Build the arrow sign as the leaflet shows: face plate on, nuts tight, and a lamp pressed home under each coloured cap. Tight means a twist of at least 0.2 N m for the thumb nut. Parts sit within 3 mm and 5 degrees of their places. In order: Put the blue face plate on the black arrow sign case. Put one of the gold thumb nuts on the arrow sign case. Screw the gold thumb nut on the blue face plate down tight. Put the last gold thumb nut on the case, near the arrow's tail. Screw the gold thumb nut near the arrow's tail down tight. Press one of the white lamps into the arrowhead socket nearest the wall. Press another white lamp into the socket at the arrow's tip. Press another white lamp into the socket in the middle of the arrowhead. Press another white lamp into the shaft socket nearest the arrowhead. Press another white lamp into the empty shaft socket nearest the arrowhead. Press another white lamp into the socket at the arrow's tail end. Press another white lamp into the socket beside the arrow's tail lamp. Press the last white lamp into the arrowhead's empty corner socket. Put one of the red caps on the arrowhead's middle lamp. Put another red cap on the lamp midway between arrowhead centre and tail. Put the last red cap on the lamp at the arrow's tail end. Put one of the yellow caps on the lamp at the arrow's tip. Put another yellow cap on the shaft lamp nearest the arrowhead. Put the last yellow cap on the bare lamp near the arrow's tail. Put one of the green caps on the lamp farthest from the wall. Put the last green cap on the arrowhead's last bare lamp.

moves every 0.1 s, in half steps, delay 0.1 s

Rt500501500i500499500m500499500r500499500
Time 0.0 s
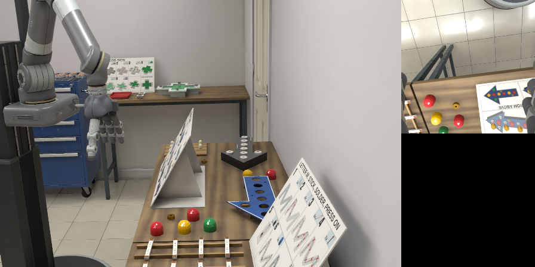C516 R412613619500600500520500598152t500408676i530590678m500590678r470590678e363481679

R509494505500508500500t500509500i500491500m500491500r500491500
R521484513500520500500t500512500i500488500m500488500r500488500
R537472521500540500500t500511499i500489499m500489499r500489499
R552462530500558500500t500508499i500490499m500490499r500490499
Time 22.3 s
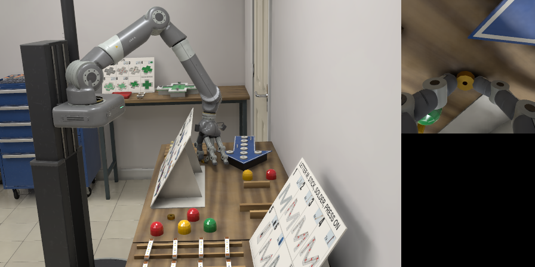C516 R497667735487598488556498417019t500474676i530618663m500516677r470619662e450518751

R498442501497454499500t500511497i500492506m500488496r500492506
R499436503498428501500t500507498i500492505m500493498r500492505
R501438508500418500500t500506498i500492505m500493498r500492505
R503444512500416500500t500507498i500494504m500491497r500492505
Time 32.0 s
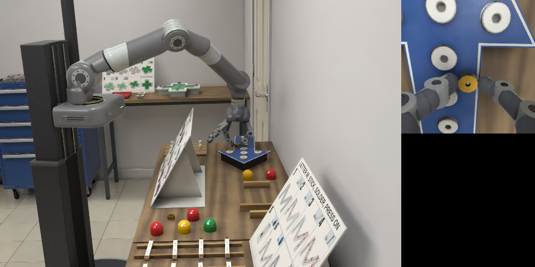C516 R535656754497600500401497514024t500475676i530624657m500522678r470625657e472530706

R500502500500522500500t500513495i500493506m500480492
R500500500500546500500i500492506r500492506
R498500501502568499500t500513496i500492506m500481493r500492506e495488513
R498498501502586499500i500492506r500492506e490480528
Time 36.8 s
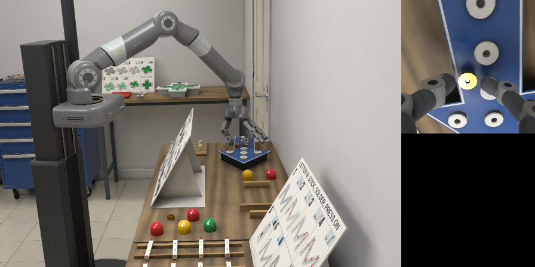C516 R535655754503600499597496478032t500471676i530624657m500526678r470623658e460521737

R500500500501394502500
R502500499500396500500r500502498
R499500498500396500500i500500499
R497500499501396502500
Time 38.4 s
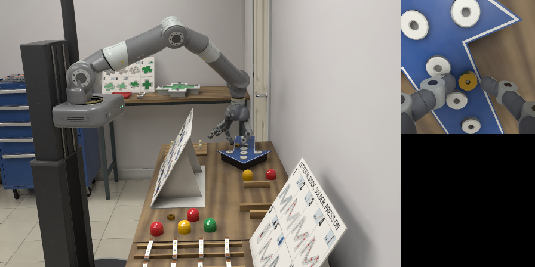C516 R535655754498600501415497552031t500472675i530625657m500526678r470623659e470528708

hold
R500504500t500503501m500496500r500502498
R500508500t500505500m500495500
R498512501t500505500m500495500
R496512502501500502500t500505500m500495500
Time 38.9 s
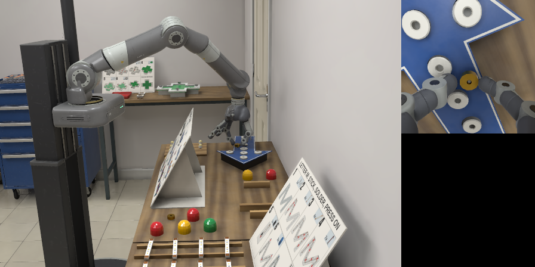C516 R536655754498600501415498552026t500474676i530625657m500523678r470622659e470527708

Rt500502500m500499500
R496512502502508504500t500503499i500498502m500494498r500502498
R496512502503520503500t500507497i500493506m500487495r500499501
R496512502503542503500t500512496i500493506m500480492r500495504
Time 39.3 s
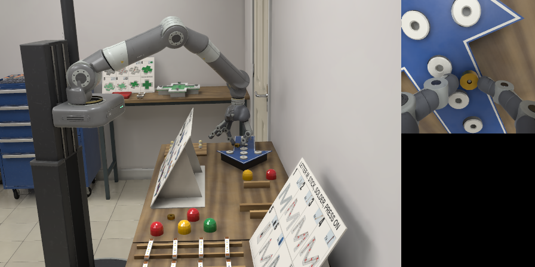C516 R536655754499600501417498556023t500476675i530624657m500522678r470621660e470528709

R498508501501564502500t500511496i500492506m500481492r500492506
R500504500501586502500i500492506m500482493r500491507
R500506500500600500500i500492506r500492506
R498506501500606500500i500492505m500483494r500492505
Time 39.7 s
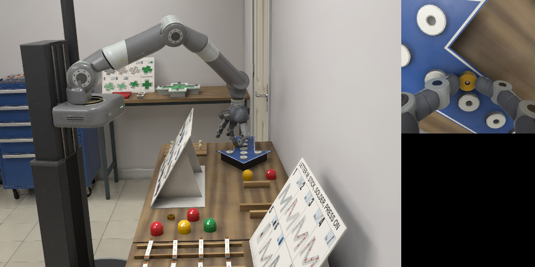C516 R535656754499600503448497585018t500478675i530615664m500519677r470614666e470526711

R498504501500608500500i500492505r500496502
R498504501501608502500i500492505r500497502
R498506501501606502500t500511497i500492505r500494503
R498506501500608500500i500492505
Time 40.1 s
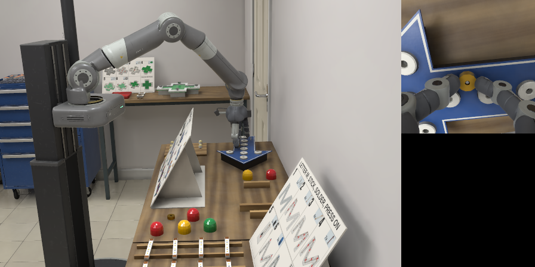C516 R535656754501600503525497597018t500478675i530606671m500519677r470607670e467523717

R498504501500612500500i500494503r500496502
R498506501500612500500t500511496r500496502
R498506501500612500500r500495502
R498506501500612500500i500498501r500496502
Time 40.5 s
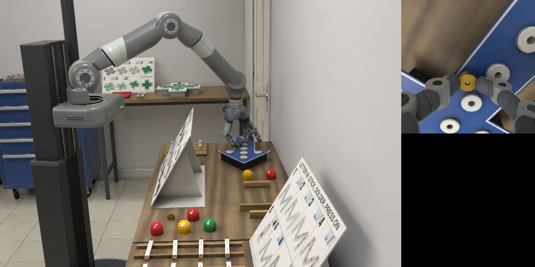C516 R535656754503600501593497537018t500478675i530597675m500519677r470600674e464521726

R498506501500612500500i500497501r500496501
R500506500500612500500
R500506500500612500500
R501504502500614500500
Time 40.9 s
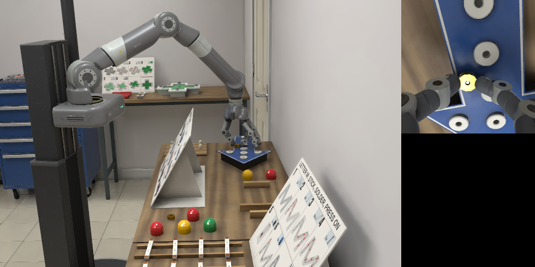C516 R535656754503600499589497455018t500478675i530594676m500519677r470595676e461522736

R501504502500614500500
R500506500500612500500
R500506500500612500500
R501504502500612500500
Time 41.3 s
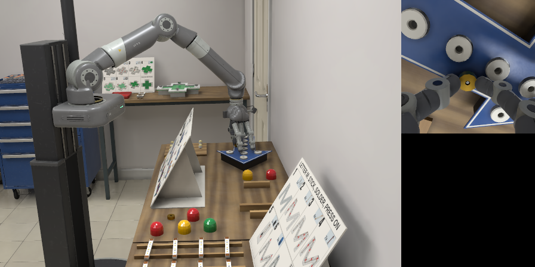C516 R535656754501600498525497403018t500478675i530594676m500519677r470595676e458525745

R500504500498612501500
R500504500498612501500
R500506500500612500500
R500504500500596500500
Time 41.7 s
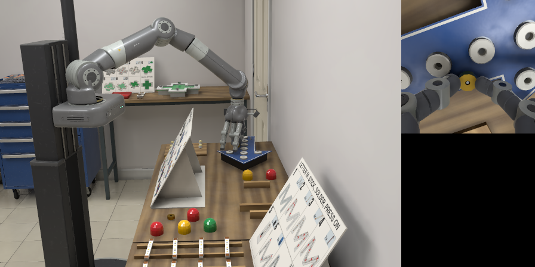C516 R535656754498600498444497417018t500478675i530594676m500519677r470595676e456530753

R500504500500572500500
R500504500500544500500
R500504500
hold
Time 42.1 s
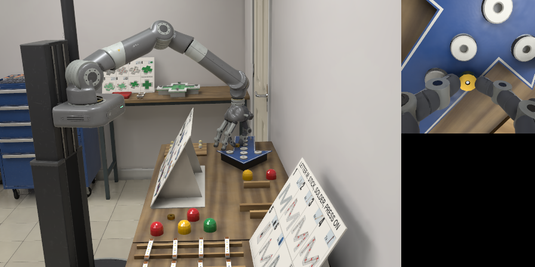C516 R535656754497600499413497450018t500478675i530594676m500519677r470595676e454533757

hold
R500502500t500507498m500489496
R500500500t500502499m500497499
R500498500500502500500t500499500m500501500
R500496500500498500500t500498500m500502500
R500496500500478500500t500497500m500503500
R500498500500450500500t500497500
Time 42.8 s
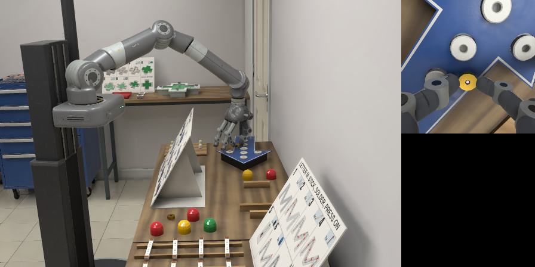C516 R535655754497600499414497449021t500476675i530594676m500521677r470595676e454533758

R500498500500420500500i500502499m500503500r500502499
R500498500500398500500i500510495r500510495
R500498500500388500500
R500498500502386499500t500498501i500515491m500502501r500514492
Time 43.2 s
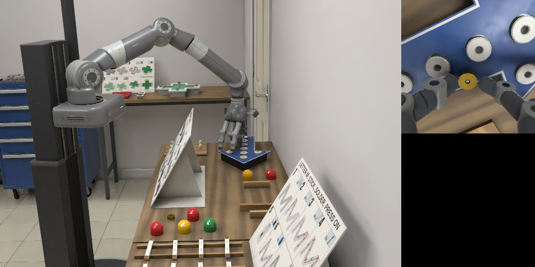C516 R535655754498600497454497411026t500474675i530597675m500524677r470598674e455529753

R500498500502388499500t500498501i500516490r500514492
R499498498500388500500t500498501i500517488r500513491
R499498498500388500500m500501500r500511492
R500498500500388500500i500508494r500509493
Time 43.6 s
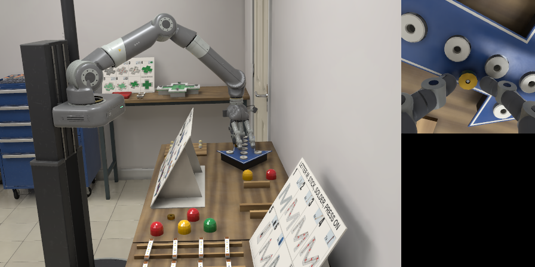C516 R535655754501600497539497408030t500473676i530616664m500525678r470615665e458524745

R500500500500388500500t500499500r500507495
R500500500500388500500i500503498
R499500498501388502500r500501499
R499500498501388502500
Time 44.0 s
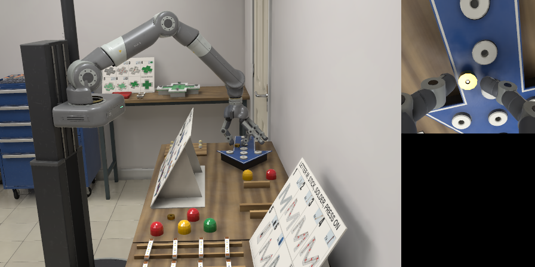C516 R535655754503600499596496471031t500472676i530624657m500526678r470624657e461521736

R502498499502388499500
R500498500502388499500i500501499r500502498
R499500498500390500500
R499502498500392500500
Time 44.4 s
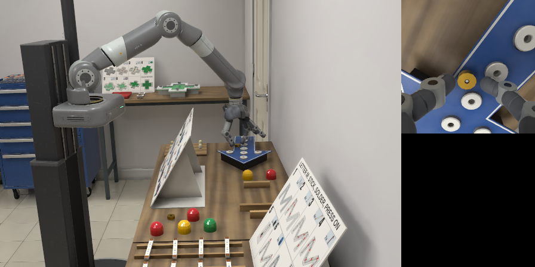C516 R535654754503600502584496554032t500471676i530623658m500526678r470623659e464520725

R500502500501392502500i500502498r500503497
R500502500500394500500
R500502500500396500500
R500502500500396500500
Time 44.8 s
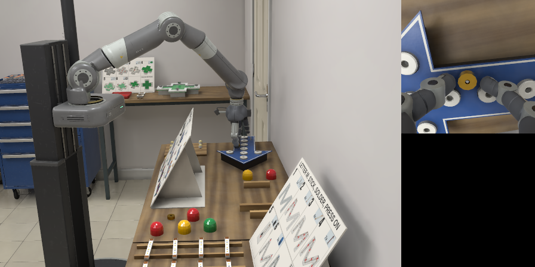C516 R535655754501600503526497597032t500471676i530623659m500526678r470623659e467523716

R500502500500398500500
R502500499500398500500
R504502498500406500500t500498501
R500504500500426500500
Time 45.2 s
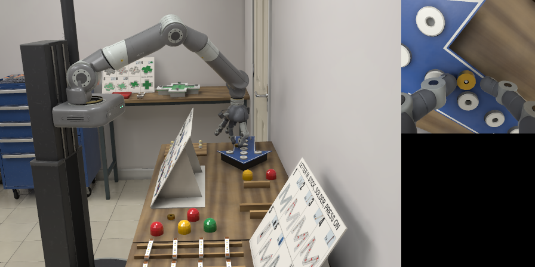C516 R535655754498600503440497580031t500472675i530623659m500526678r470622659e470526710

R498504501500450500500t500498501
R500504500500478500500
Rt500498501
hold
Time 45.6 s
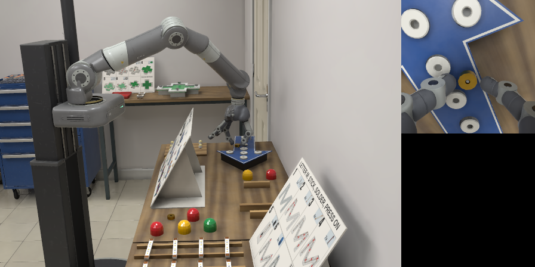C516 R535655754498600501414497551031t500472675i530623659m500526678r470622659e471528708

Rt500497501
R500506500501500502500t500504500i500502498m500495500r500502498
R500510500
R498514501
Rt500504500m500499500r500503497
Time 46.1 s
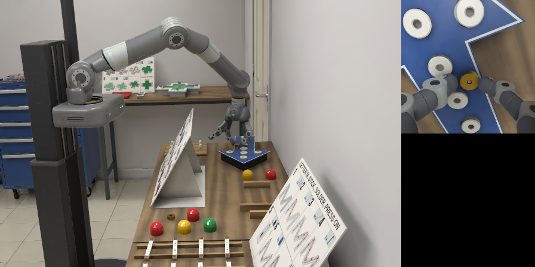C516 R536655754498600501414497550026t500474675i530622659m500523678r470622660e471528708

R495512504501504502500m500500499
R495512504501512502500m500500499
R494512502501528502500t500499500m500498499
R494512502502550504500t500503499i500501499m500491498r500502498
